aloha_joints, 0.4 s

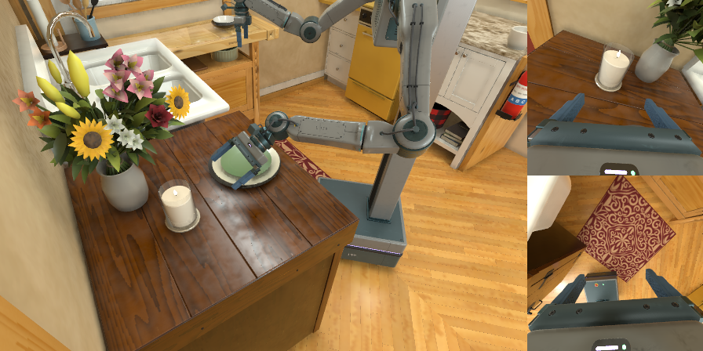R joints 48 0 68 0 -116 0, 725 -239 1084, 0 0 -100, 0 -100 0, 110. L joints -11 53 101 -4 -52 -94, 540 649 1024, 66 56 -50, 72 -66 22, 110. Torso joints 916. Camera 277 1290 1646, 16 -71 -68, -98 -22 -1
[-0.192, 0.929, 1.755, -0.062, -0.912, -1.640, 1.00, 0.838, 0.001, 1.180, -0.001, -2.016, -0.001, 1.00, 0.916]

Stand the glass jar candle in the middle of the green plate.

[-0.037, 0.856, 1.580, -0.088, -0.879, -1.970, 1.00, 0.837, 0.001, 1.184, 0.000, -2.018, -0.001, 1.00, 0.916]
